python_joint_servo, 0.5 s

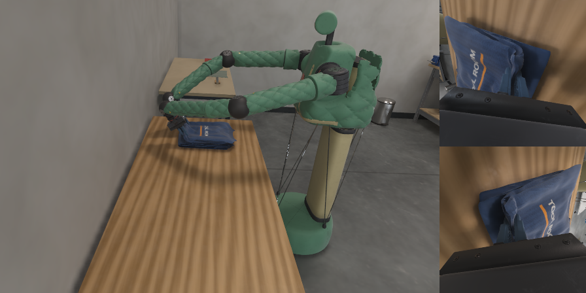R joints 89 13 -123 54 -51 91 123, 883 -85 71, -55 0 -83, -83 0 55, 8. L joints 77 16 -95 54 106 -102 -51, 883 78 71, -56 0 -83, 83 0 -56, 8. Torso joints 750. Base. Camera 804 1778 910, -7 -88 -47, -100 5 6
right.servo_j([1.554, 0.221, -2.139, 0.949, -0.892, 1.580, 2.145])
right.gripper.move(0.008)
left.servo_j([1.350, 0.278, -1.657, 0.941, 1.844, -1.779, -0.896])
left.gripper.move(0.008)
torso.move(0.750)
base.move(0.000, 0.000, 0.000)

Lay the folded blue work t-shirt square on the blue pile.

right.servo_j([1.527, 0.183, -2.132, 0.845, -0.877, 1.642, 2.097])
right.gripper.move(0.005)
left.servo_j([1.346, 0.237, -1.655, 0.845, 1.850, -1.823, -0.944])
left.gripper.move(0.005)
